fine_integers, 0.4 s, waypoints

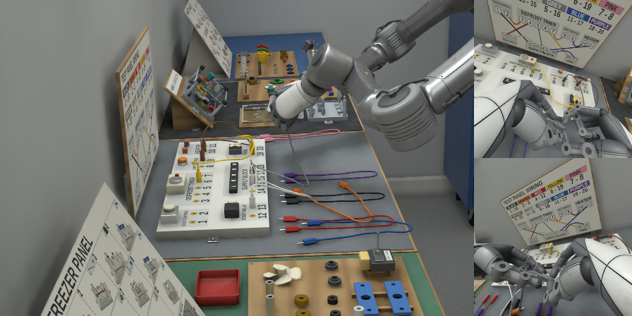R 598 -76 128, 3 84 -54, 100 -4 0, 0, tips 18 41 123, 20 61 124, 7 49 68, -11 46 60. L 598 -52 148, -2 -76 -65, -87 -30 38, 11, tips 15 -31 134, 16 -70 135, 7 -47 80, -11 -43 71. Base. Camera 665 1831 734, 3 -94 -34, -100 -2 -5
59837,-7574,12752,-16553,-15906,-8968,0,1796,4050,12269,1985,6114,12384,697,4854,6787,-1067,4648,6005,59839,-5185,14763,20058,-11931,5203,1093,1538,-3139,13441,1627,-6998,13544,693,-4707,7992,-1061,-4350,7107,0,0,0

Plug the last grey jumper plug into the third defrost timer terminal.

59822,-7505,12789,-16548,-15914,-8973,0,1992,5137,11788,2089,5313,11996,695,4857,6844,-1066,4654,6083,59809,-5721,14293,20050,-11924,5226,1096,1483,-3156,13437,1592,-6995,13526,692,-4740,8006,-1062,-4300,7124,-2,3,1
